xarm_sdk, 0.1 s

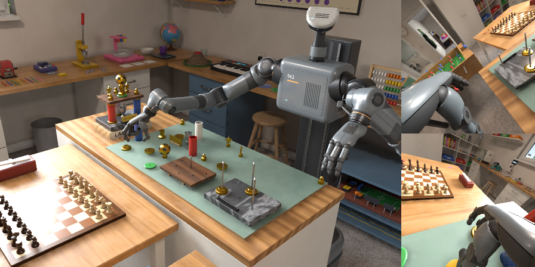R 677 -488 74, 16 20 -97, 67 -74 -4, 36, tips 17 10 113, 27 82 114, 6 43 75, -13 40 67. L 482 368 244, 0 0 -100, -100 0 0, 96, tips 17 13 122, 29 -106 123, 6 -107 125, -18 -107 121. Base. Camera 1521 832 799, -63 -66 -40, -73 68 2
right.set_servo_cartesian([677.2, -488.3, 74.1, -177.8, -14.8, 41.8])
right.set_gripper_position(317)
right.move_thumb(17.1, 10.3, 112.6)
right.move_index(27.0, 81.7, 114.4)
right.move_middle(5.6, 43.4, 74.9)
right.move_ring(-13.1, 40.4, 66.8)
left.set_servo_cartesian([481.6, 367.7, 243.7, 180.0, 0.0, -90.0])
left.set_gripper_position(850)
left.move_thumb(16.8, 12.6, 122.0)
left.move_index(29.1, -106.0, 123.5)
left.move_middle(5.6, -106.9, 124.6)
left.move_ring(-18.0, -107.0, 121.0)
base.move(0.0, 0.0, 0.0)

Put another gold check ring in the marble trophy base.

right.set_servo_cartesian([681.5, -534.0, 59.9, -178.5, -15.0, 38.0])
right.set_gripper_position(323)
right.move_thumb(17.0, 10.1, 112.5)
right.move_index(27.1, 81.8, 114.4)
right.move_middle(5.6, 43.4, 75.0)
right.move_ring(-13.3, 40.4, 66.9)
left.set_servo_cartesian([481.7, 368.0, 243.4, 180.0, -0.1, -90.0])
